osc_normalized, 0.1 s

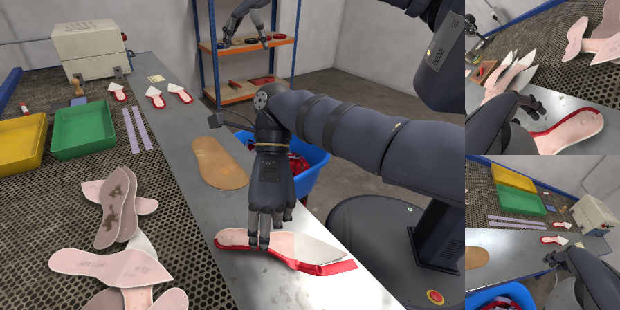R 601 12 267, 0 0 -100, 100 0 0, 96, tips 15 -12 123, 21 106 124, 4 106 125, -13 107 122, -28 104 102. L 446 463 59, 0 0 -100, 19 -98 0, 64, tips 15 -8 125, 23 -88 126, 6 -87 125, -10 -40 65, -21 -39 59. Camera 381 769 447, 28 -76 -59, -95 -32 -4

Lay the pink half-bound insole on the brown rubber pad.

[0.000, 0.000, 0.000, 0.000, 0.000, 0.000, -1.00, 0.000, 0.000, 0.000, 0.000, 0.000, 0.000, 0.000, 0.000, 0.000, 0.000, 0.000, 0.000, 0.000, 0.000, 0.000, -0.006, 0.000, -0.044, 0.000, 0.000, 0.000, -0.21, 0.000, -0.056, 0.001, -0.006, 0.031, 0.000, 0.000, 0.036, 0.000, 0.006, 0.000, -0.009, -0.006, 0.000, -0.009]
